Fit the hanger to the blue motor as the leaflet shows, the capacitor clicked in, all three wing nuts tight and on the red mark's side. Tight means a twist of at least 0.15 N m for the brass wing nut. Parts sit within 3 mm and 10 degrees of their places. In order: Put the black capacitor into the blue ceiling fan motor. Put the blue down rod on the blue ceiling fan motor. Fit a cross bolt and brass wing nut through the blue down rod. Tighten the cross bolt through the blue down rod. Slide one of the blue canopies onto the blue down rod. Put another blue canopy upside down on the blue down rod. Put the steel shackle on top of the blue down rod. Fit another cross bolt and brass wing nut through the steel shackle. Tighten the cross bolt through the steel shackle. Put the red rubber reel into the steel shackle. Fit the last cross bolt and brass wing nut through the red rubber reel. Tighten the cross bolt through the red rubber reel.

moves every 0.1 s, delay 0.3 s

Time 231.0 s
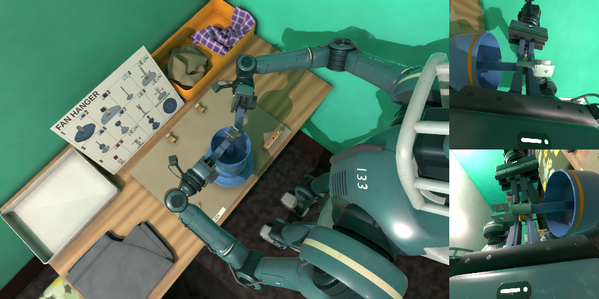C573 R507684319486509401487599511011e589676382 L500684312565500576521404482009e519706224

L500500500537500542500
L500500500537500543500
L500500500537500543500
L500500500536500542500
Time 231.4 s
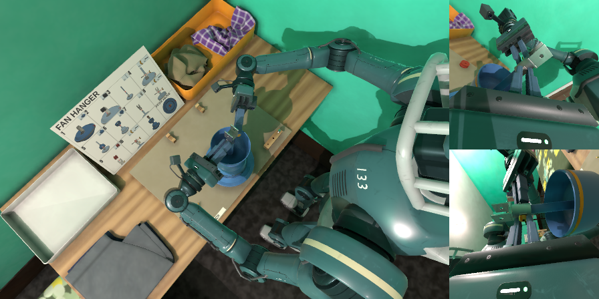C573 R507684319486509401487599511011e589676382 L500684312565500576567452443009e521708228

L500500500536500542500
L500500500536500542500
L500500500537500543500
L500500500537500543500
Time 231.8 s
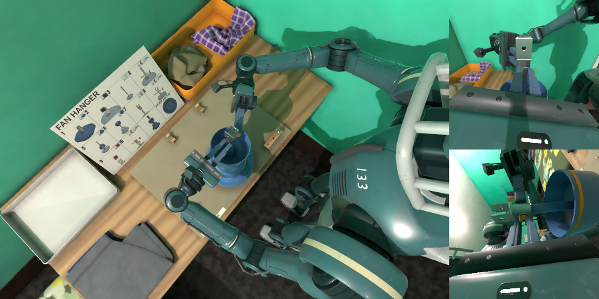C573 R507684319486509401487599511011e589676382 L500684312565499576575521437009e523708232

L500500500537500542500
L500500500534500539500
L500500500522500525500
L500500500508500509500
